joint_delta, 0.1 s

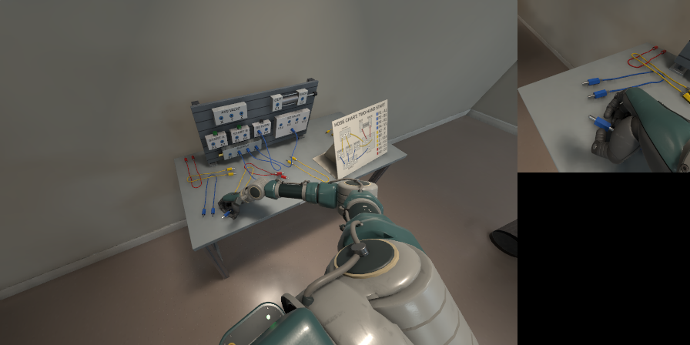R joints 33 51 -62 89 81 -29 5, 506 -131 756, -16 41 -90, 93 37 0, 10, tips 19 29 107, 18 65 108, 6 43 75, -10 40 66, -21 39 60. Torso joints 731. Base. Head -33 48. Camera 118 -47 1451, 56 -36 -74, -55 -84 0

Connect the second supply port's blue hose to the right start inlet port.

R500499498497496499502496t499502500i501495500m500500500r500500500l501500499 B500500500
